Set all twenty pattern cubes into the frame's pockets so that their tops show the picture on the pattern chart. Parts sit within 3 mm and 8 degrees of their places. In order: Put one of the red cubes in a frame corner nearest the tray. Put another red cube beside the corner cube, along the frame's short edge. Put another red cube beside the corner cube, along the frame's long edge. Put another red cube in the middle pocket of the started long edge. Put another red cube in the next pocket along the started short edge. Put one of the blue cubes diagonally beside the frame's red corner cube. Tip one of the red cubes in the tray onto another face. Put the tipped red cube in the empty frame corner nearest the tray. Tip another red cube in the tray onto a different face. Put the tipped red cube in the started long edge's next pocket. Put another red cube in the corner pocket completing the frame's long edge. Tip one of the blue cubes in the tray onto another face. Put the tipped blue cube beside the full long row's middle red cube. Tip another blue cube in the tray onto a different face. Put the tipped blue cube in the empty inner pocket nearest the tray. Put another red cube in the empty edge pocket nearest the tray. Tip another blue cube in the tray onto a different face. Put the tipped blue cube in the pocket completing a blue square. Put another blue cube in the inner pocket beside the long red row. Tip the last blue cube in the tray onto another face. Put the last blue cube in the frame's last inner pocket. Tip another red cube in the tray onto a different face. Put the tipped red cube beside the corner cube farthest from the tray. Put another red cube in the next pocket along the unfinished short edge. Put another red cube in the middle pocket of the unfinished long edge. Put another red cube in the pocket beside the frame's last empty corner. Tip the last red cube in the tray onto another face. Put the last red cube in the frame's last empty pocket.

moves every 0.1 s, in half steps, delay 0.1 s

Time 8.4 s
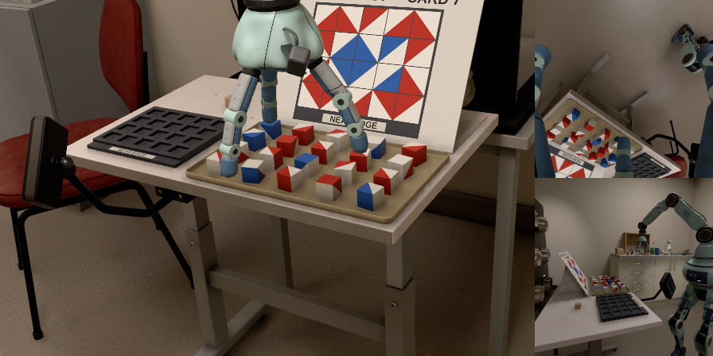C527 R497582432500600500404500529142t500418647i571541647m429541647e421478442

hold
B503498498
B509493492
B518486484
B526479476
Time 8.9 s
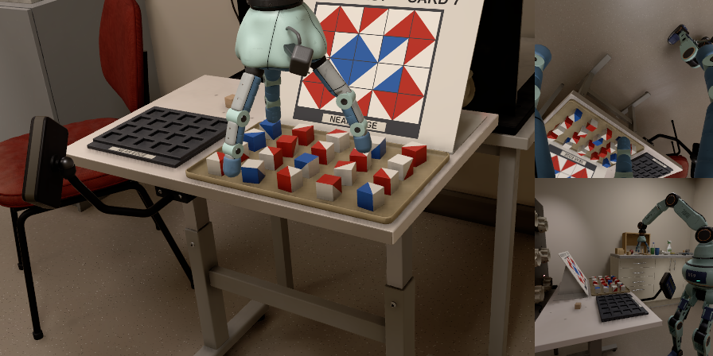C527 R499582432500600500405500531142t500418647i571541647m429541647e422478442

B533473470
B538469466
B542465462
B544464460
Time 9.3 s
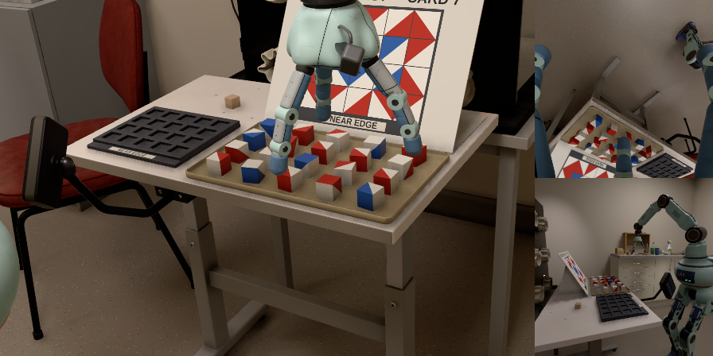C527 R513582429500600500408500540142t500418647i571541647m429541647e437478446

B542465461
B540467463
B535471468
B529476473
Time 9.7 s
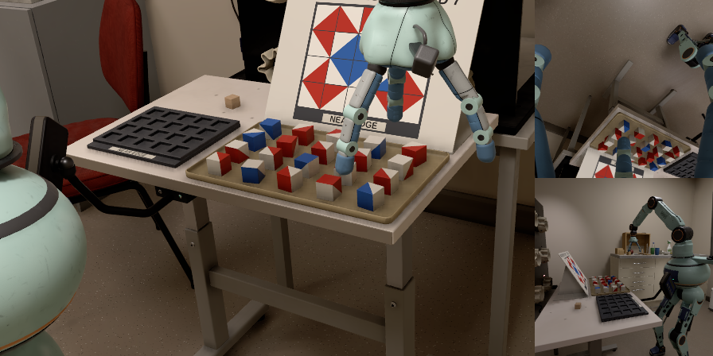C527 R531582424500600500413500550142t500418647i571541647m429541647e457478450

B522482480
B514489488
hold
hold
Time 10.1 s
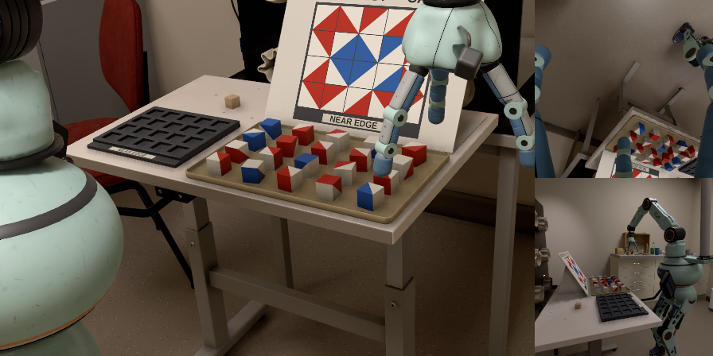C527 R539583421499600500416499554142t500418647i571541647m429541647e468478451

R496498502t500501500i499500500m501500500 B500500500
R497498514500504500500t500512500i490494500m510494500
R499502530500506500500
R495506552500510500500t500510499i491495499m509495499
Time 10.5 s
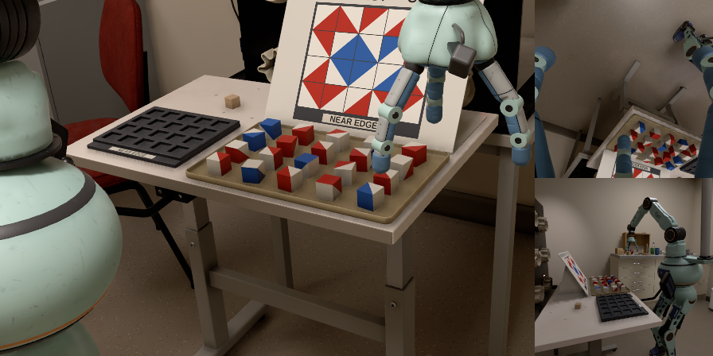C527 R538582423500600500417500556133t500425647i565537647m435537647e468477452

R488512567500514500500t500507499i491495499m509495499
R489518581500518500500t500506500i490495500m510495500
R488522589500518500500t500505500i490494500m510494500
R488524595500518500500t500506500i489494500m511494500
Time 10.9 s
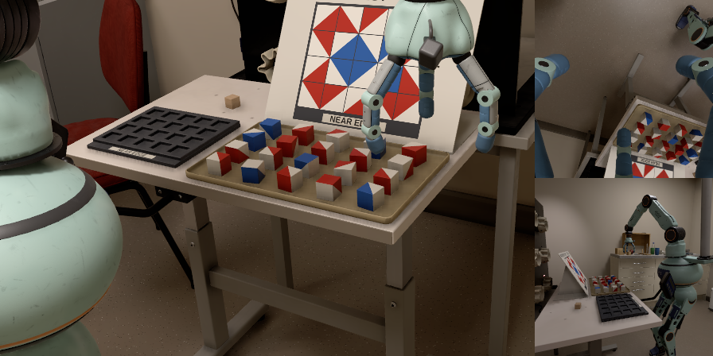C527 R536585438500600500424500565109t500435647i553531647m447531647e466475458

R488524595502518500500t500507500i490494500m510494500
R488528595502518500500t500508500i490494500m510494500
R486528593502516500500t500509500i490494500m510494500
R486528593500516500500t500509500i490494500m510494500
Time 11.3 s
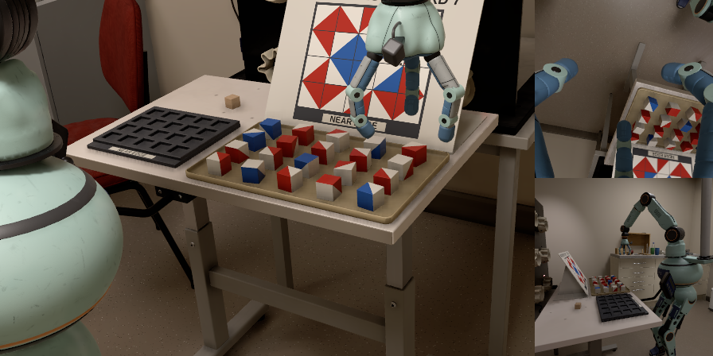C527 R533591459500600500433500574084t500444646i541524647m459524647e466474467

R488528595500516500500t500509500i490494500m510494500
R490530595502516500500t500511500i490494500m510494500
R492528594502516500500t500512500i496497500m504497500
R492530594502516500500t500512500i496498500m504498500
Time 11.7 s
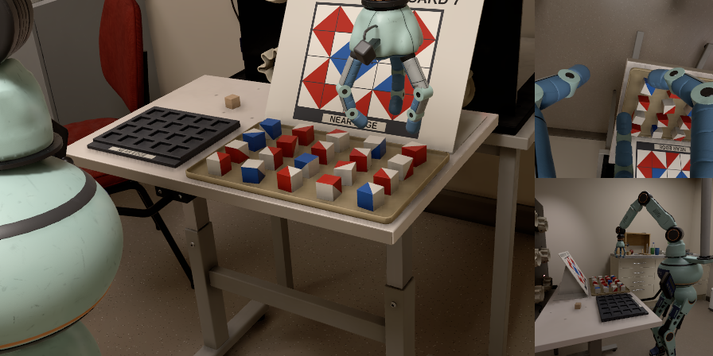C527 R531597480500600500443500582058t500457647i529517647m471517647e466476477

R490532595502516500500t500505500i499499500m501499500
R484532595500516500500t500507498i486492496m514492496
R482532593500516498500t500504500i499499500m501499500
R484532591502516498500t500510498i489494496m511494496
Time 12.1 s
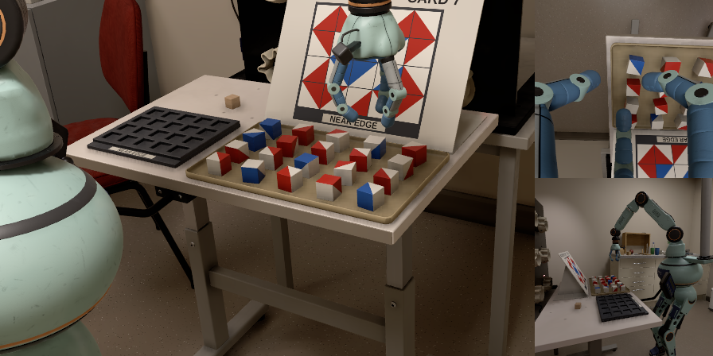C527 R528604500500600499453501588040t500467646i522513645m478513645e467479486

R486532593502516500500t500502501i505503502m495503502
R488534595502518500500
R488534593502518500500i507504502m493504502
R488534591502518500500
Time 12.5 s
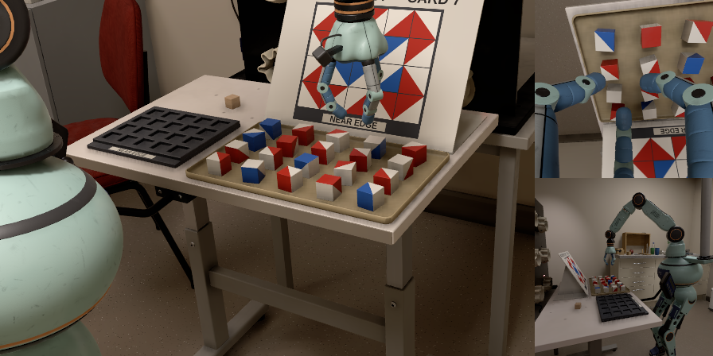C527 R525611520500600500465500594041t500470646i524514646m476514646e468485497

R486536595502518500500t500499500
R488536593502520500500
R488536593500520500500
R488538593500520498500
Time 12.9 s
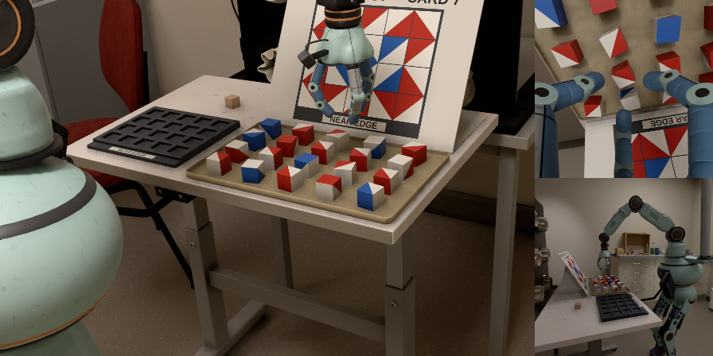C527 R522619541500600500479500598045t500469646i527515647m473515647e469493508

R486540593502520498500
R489536581502518500500
R492532568502516500500
R494526548502512498500
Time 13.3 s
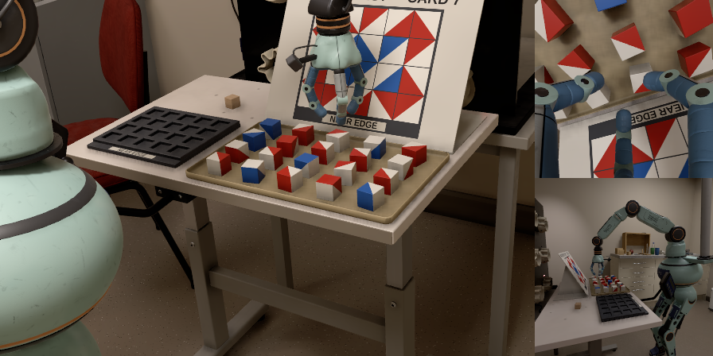C527 R519627560500600499494501600045t500469646i527515647m473515647e469504518

R495520530502508498500
R499510514
R500504504
hold
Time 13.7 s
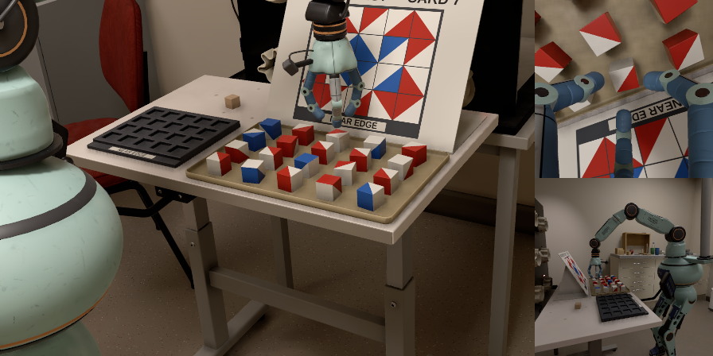C527 R518631565500600500499500600045t500469646i527515647m473515647e469510522

hold
R502518498500498500500
R502536496500496500500
R502538498500496500500
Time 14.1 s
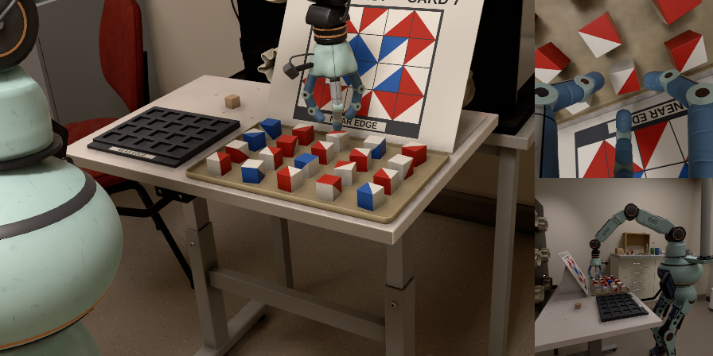C527 R518634565500600500498500600045t500469646i527515647m473515647e470511523

R502530500
R500524500
R498520500
R500512500
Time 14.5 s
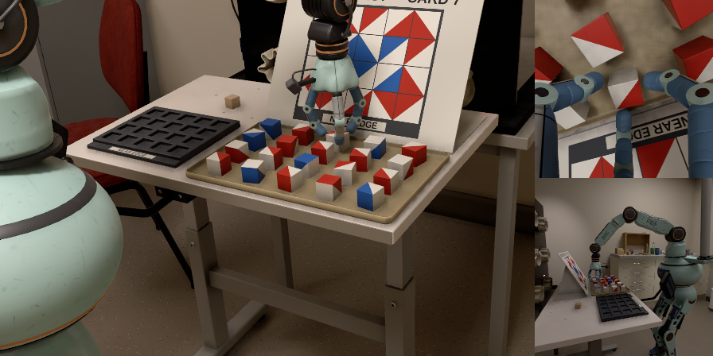C527 R519640565500600500496500600045t500469646i527515647m473515647e471516524

R500504500
hold
hold
Rt500505500i496498500m504498500
hold
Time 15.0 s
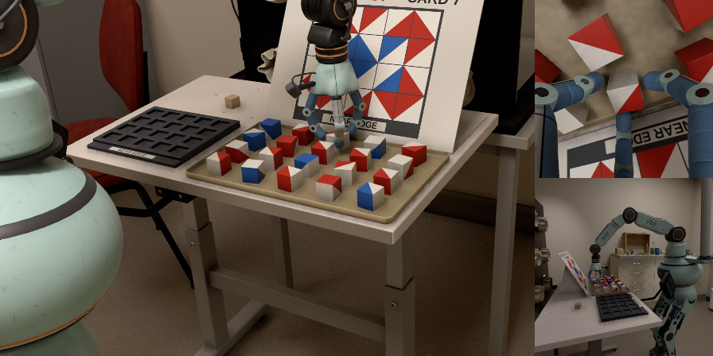C527 R518641565500600500496500600045t500469646i527515647m473515647e472517524

Rt500505500i496498500m504498500
Rt500505500i496498500m504498500
Rt500499500i496498500m501500500
Rt500501499i498499499m502498499
Rt500505498i495497497m506496497
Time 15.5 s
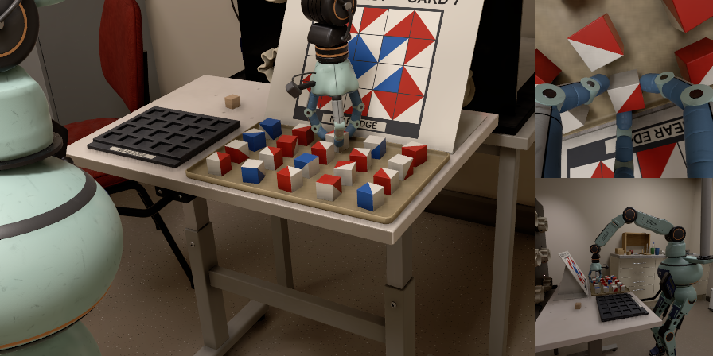C527 R518641565500600500496500600036t500475647i522513647m477514647e472517524

Rt500505499i496498498m505497498
R500498500t500504499i497498499
R500482500m504497499
R498464500
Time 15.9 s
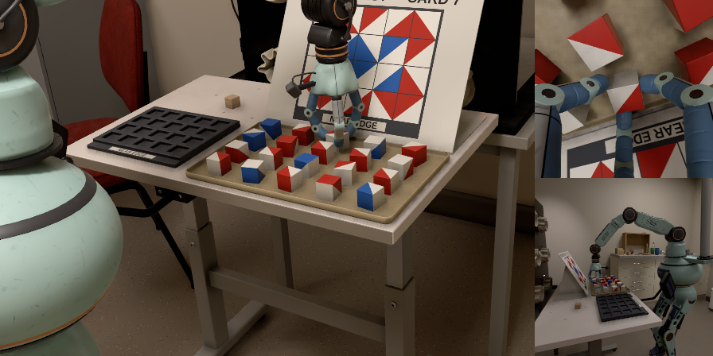C527 R518641565500600500496500600035t500475647i522513646m478513646e472517524

R482460500
R463464505
R437468508
R413470508500498502500
